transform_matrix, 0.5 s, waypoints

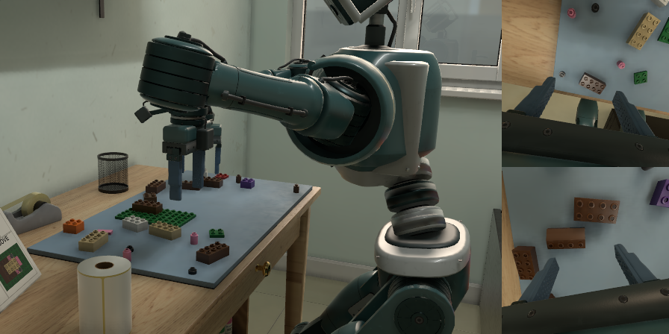R 500 -233 74, 1 0 -100, -93 -36 -1, 82. L 321 214 156, 0 0 -100, 0 -100 0, 84. Base. Camera -134 1160 449, 32 -92 -23, -94 -34 4
right matrix: 0.364 -0.932 0.006 0.500 -0.932 -0.364 0.001 -0.233 0.002 -0.006 -1.000 0.074; gripper: 0.082
left matrix: 1.000 0.003 0.000 0.321 0.003 -1.000 0.003 0.214 0.000 -0.003 -1.000 0.156; gripper: 0.084
base: 0.000 0.000 0.000

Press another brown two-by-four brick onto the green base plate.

right matrix: 0.076 -0.997 0.003 0.495 -0.997 -0.076 0.002 -0.293 -0.002 -0.003 -1.000 0.051
left matrix: 1.000 0.003 0.000 0.321 0.003 -1.000 0.004 0.214 0.000 -0.004 -1.000 0.156
